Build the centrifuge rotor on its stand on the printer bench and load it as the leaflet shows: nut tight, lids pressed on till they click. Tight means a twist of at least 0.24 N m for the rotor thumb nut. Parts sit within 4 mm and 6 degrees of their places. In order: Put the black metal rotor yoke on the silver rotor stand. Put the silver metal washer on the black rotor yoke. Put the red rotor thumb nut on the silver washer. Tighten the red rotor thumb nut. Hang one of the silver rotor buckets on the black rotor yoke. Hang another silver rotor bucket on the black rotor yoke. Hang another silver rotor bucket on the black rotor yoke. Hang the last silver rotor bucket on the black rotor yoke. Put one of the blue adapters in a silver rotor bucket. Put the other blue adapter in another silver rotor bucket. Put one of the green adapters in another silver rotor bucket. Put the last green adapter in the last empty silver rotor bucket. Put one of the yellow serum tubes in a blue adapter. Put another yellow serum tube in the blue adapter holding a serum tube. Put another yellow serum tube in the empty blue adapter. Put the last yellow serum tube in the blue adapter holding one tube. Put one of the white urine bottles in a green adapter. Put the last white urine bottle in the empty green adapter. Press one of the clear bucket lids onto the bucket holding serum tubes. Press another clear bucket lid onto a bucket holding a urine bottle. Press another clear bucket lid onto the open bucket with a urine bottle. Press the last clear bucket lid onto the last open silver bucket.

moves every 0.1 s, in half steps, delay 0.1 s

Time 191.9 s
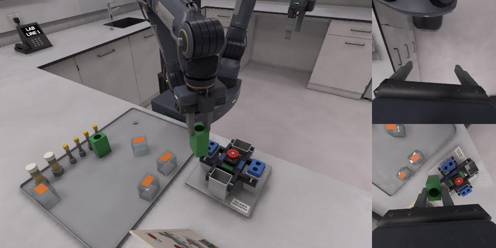C539 R507589357500600500592500539034e475518427 L601563469500600500562500578110e575515542

R583496551500464500500
R579506546502466499500
R574518543502466499500
R567530543500464500500
R554540536499468498500
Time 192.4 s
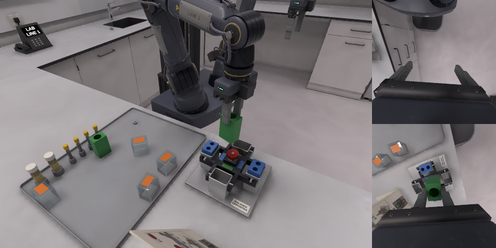C539 R530591369500600500574500568034e476518425 L601563469500600500562500578110e575515542

R545544528499472498500e508510469
R531536521500480500500
R518526515500488500500
R510512509
R501502504499498498500
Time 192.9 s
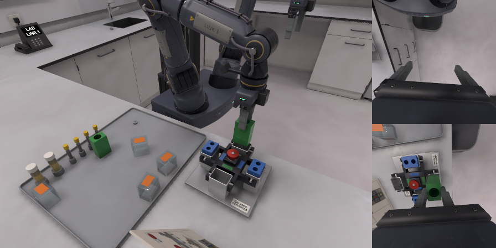C539 R540601376500600500557500582034e478520418 L601563469500600500562500578110e575515542

hold
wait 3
R498498501
hold
R498498501
hold
